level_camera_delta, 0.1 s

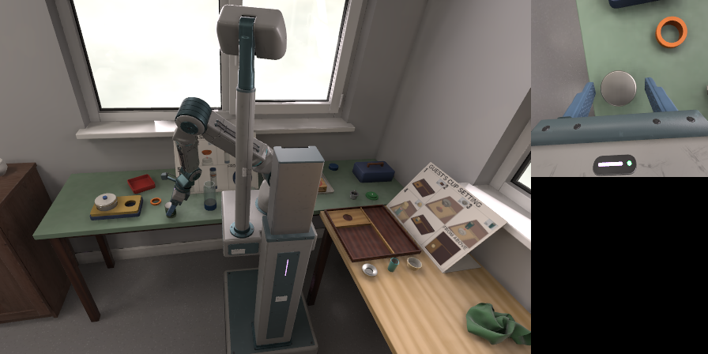R -374 870 993, -47 88 -5, -12 0 99, 73. Base. Camera 917, 4 56 83, 100 -7 0

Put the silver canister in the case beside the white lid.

R501500499500500500463 B500500500
